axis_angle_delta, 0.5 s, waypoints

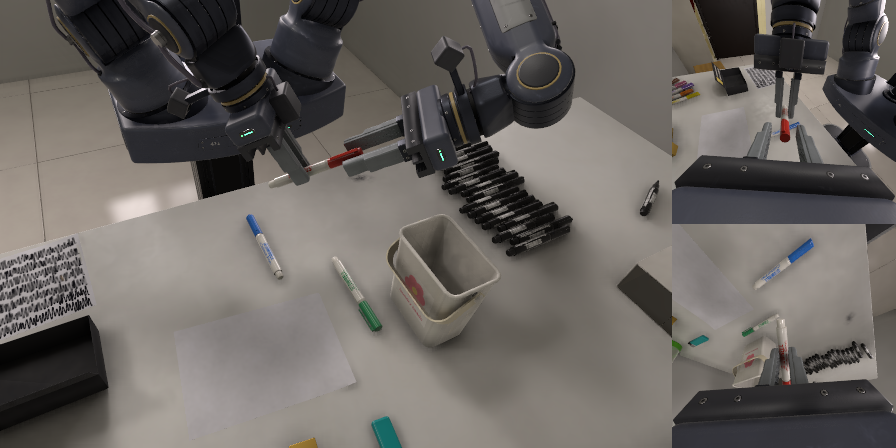R 470 -33 173, 25 43 -87, -87 49 0, 13. L 506 27 206, -43 -75 -50, -87 50 0, 34. Camera 885 -222 556, -58 36 -73, 45 89 7

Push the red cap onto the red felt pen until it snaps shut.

right position: 1.2 -3.5 -2.6; rotation: -0.22 0.40 -0.89 11.5; gripper: 0.0
left position: 1.7 3.8 1.5; rotation: -0.11 -0.48 0.87 7.6
